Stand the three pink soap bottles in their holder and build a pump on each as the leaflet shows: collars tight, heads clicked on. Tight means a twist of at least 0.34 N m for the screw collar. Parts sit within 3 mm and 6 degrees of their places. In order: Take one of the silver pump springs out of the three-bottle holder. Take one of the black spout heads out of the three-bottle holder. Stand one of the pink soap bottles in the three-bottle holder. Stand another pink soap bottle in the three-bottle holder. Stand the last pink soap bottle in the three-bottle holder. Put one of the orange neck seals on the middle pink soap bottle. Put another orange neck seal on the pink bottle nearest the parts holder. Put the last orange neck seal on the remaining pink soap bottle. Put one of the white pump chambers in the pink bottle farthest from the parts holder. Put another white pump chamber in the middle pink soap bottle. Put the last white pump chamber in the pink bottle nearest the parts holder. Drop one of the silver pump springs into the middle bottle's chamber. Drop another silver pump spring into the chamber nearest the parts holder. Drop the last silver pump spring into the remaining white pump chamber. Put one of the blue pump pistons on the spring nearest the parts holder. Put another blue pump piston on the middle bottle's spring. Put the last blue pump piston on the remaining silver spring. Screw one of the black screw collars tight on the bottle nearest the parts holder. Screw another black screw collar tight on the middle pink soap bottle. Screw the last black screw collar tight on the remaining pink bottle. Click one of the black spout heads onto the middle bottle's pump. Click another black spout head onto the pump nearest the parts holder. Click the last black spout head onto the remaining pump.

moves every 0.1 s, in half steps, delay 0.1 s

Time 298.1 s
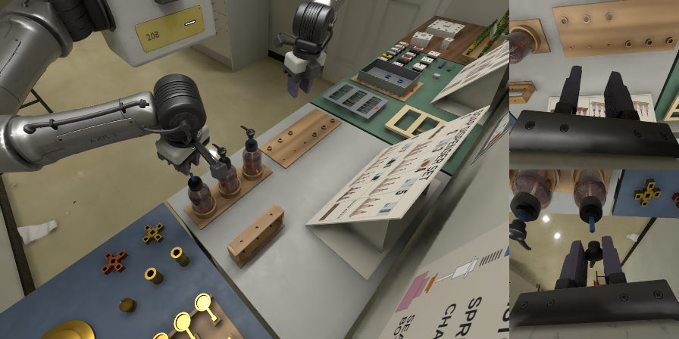C551 R459600337481597513448501415022e391558311 L530599403494600502588504547032e568539471

R500510500
R500506500
hold
hold
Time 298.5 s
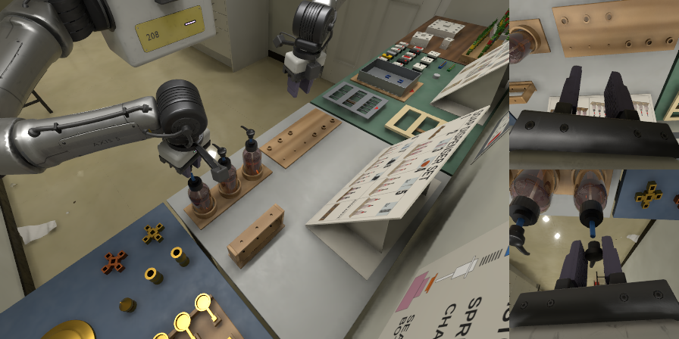C551 R459602337481597513448501415022e391558311 L530599404494600502588504547032e568539471

R500502500
R502504500502496504500
R504506500502494506500
R506506500502494504500
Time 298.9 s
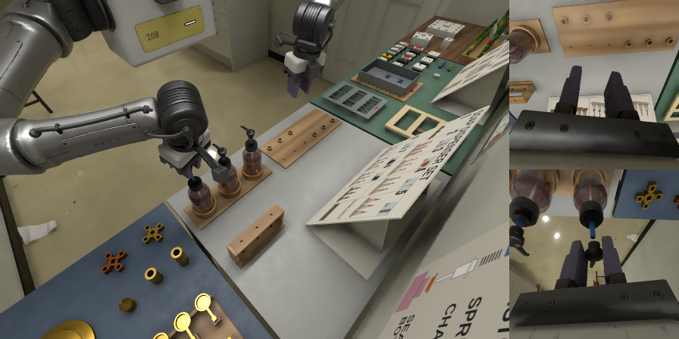C551 R459603337479597513450501414022e392559311 L530599403494600502588504547032e568539471

R504506500502496504500
R500508498
R500510498
R500512500
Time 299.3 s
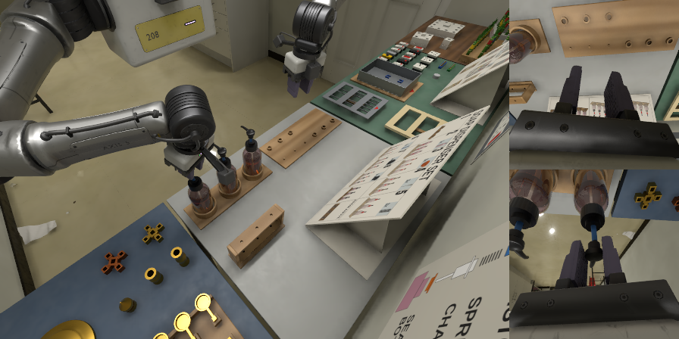C551 R460604337477596514451500413022e393559312 L530599403494600502588504547032e568539471

R500512500
R500512500
R500512500
R500514502
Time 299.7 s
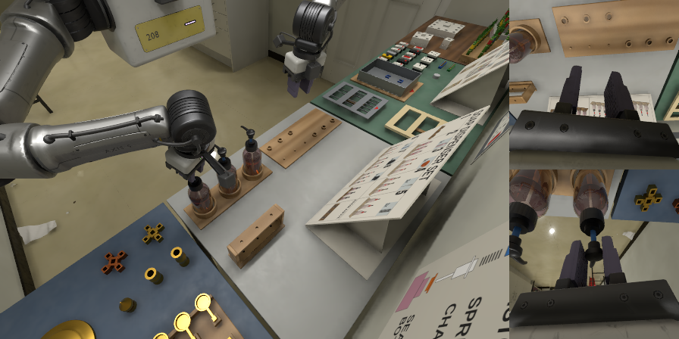C551 R460606336477596514451500413022e394560312 L530599403494600502588504547032e568539471

R498518502
R498520502
R498518502
R498500502
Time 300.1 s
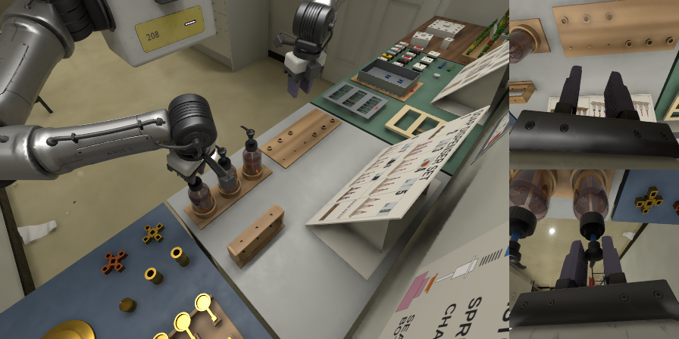C551 R460607336477596514451501413022e394561312 L530599403494600502588504547032e568539471

hold
hold
hold
hold
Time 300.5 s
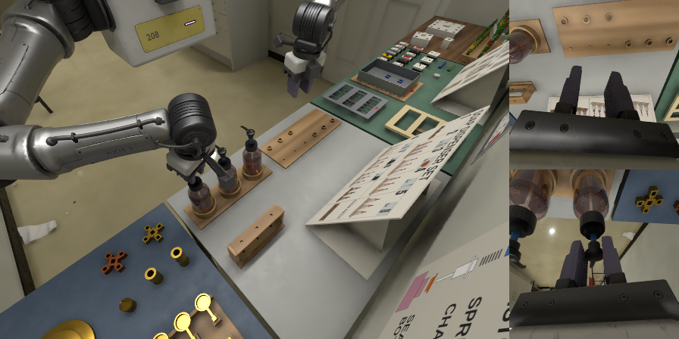C551 R460607336477596514451501413022e393561312 L530599403494600502588504547032e568539471

hold
R500500502502500502500
R500500500504500502500
R500500500504498504500
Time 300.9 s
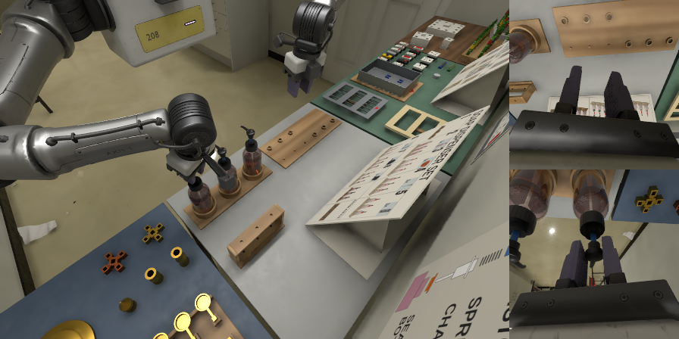C551 R460607337476596514451501413022e394561312 L530599403494600502588504547032e568539471

R500498500504500504500
R502500500
hold
R500502500
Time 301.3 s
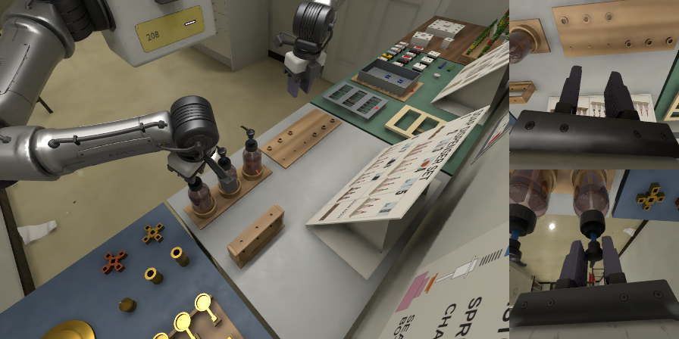C551 R460607336474595517451502413022e395561312 L530599403494600502588504547032e568539471

hold
hold
R500502500500500500514
R500502500500500500510
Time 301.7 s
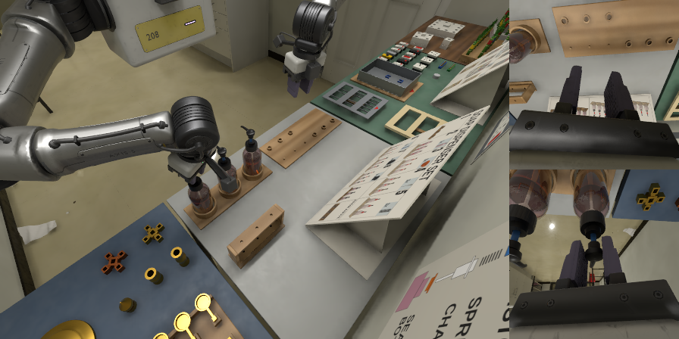C551 R460607336474595517451502413022e395561312 L530599403494600502588504547032e568539471

hold
hold
hold
hold
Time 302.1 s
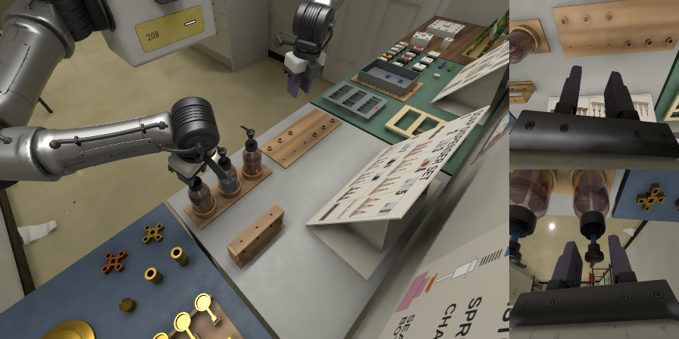C551 R460607336474595517451502413032e395561312 L530599404494600502588504547032e568539471

hold
hold
R500474502
R496448502e500464494
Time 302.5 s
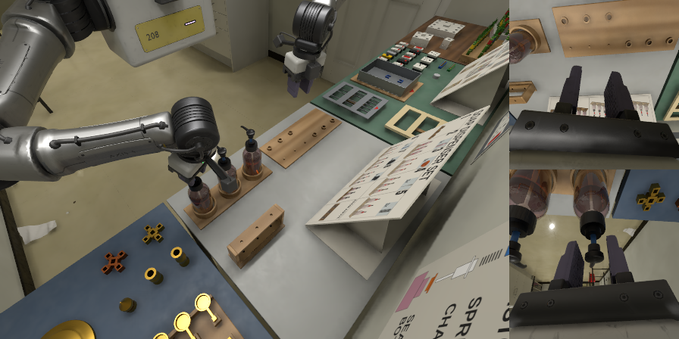C551 R460605337474595517451502413032e395560312 L530599404494600502588504547032e568539471

R484430500e484440490
R468426498500500500540e468444492
R458440500500500500540e462454496
R460462504502500500540e462458498
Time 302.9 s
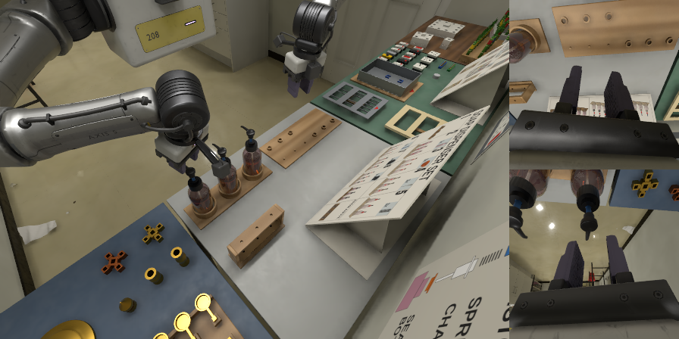C551 R455592337474595516451502413032e389549310 L530599403494600502588504547032e568539471

R476482502502500502540
R492494500500500502540
R500500500500500500540
R500500500500500500540
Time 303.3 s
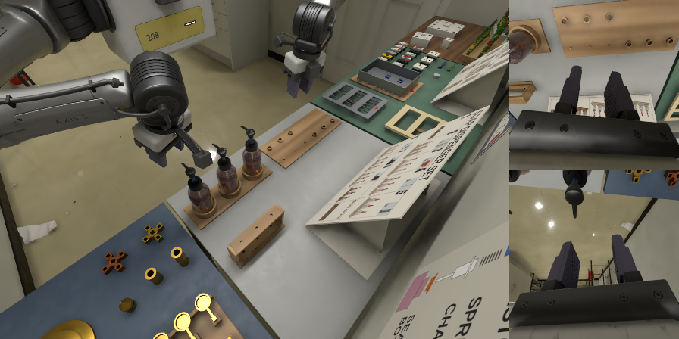C551 R451589337474595517451502413057e386546310 L530599404494600502588504547032e568539472

R500500500500500500537
hold
hold
hold
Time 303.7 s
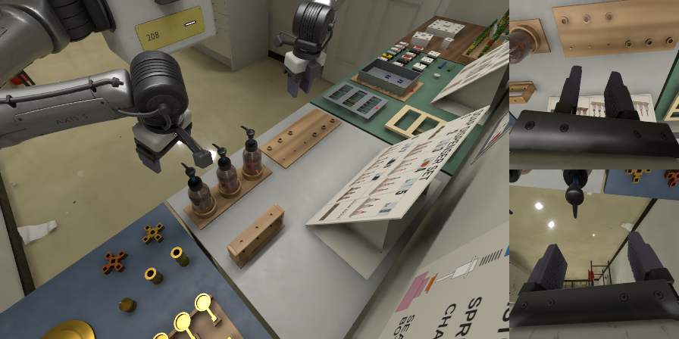C551 R451589337474595517451502413093e386546310 L530599403494600502588504547032e568539471

hold
hold
hold
hold
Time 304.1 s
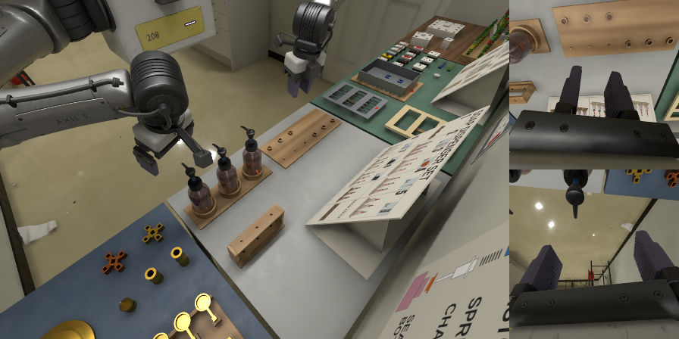C551 R451589337474595517451502413094e386546310 L530599403494600502588504547032e568539471

hold
hold
hold
hold
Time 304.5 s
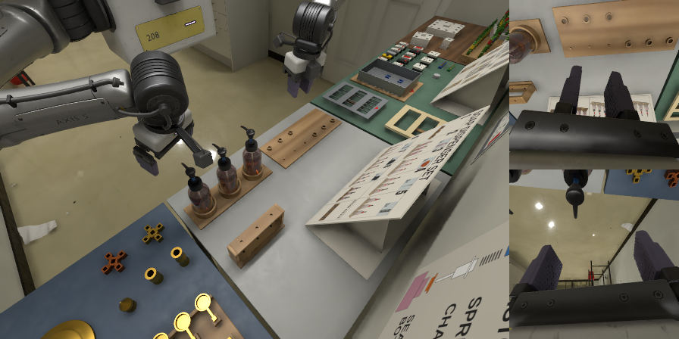C551 R451589337474595517451502413094e386546310 L530599403494600502588504547032e568539471

hold
hold
hold
hold
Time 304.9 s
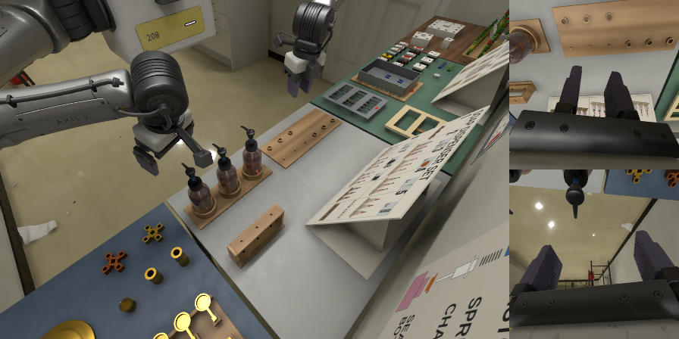C551 R451589337474595517451502413094e386546310 L530599403494600502588504547032e568539471

hold
hold
hold
hold
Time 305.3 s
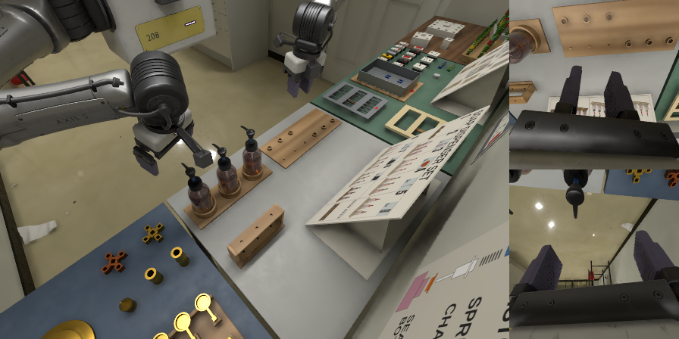C551 R451589337474595517451502413094e386546310 L530599403494600502588504547032e568539471

done
